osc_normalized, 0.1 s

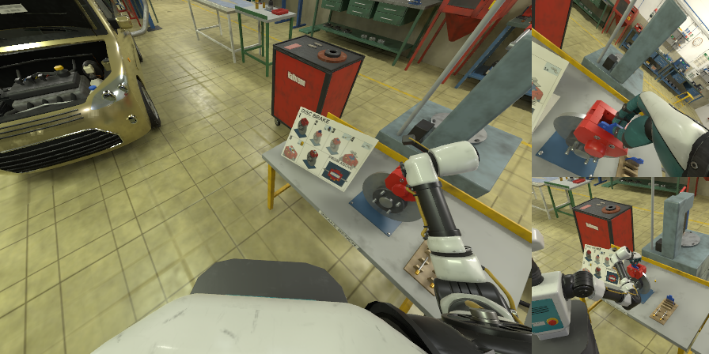R 470 -511 1058, 10 -9 -99, 66 -74 13, 0, tips 15 38 124, 23 53 125, 5 53 125, -10 43 56, -22 42 51. Base. Camera 65 -2 1553, 59 3 -81, 5 -100 0

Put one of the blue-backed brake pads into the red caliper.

[0.005, -0.001, -0.032, 0.000, 0.000, 0.000, 1.00, 0.000, 0.000, 0.000, 0.000, 0.000, 0.000, 0.000, 0.000, 0.000, 0.000, 0.000, 0.000, 0.000, 0.000, 0.000, 0.000, 0.000, 0.000]
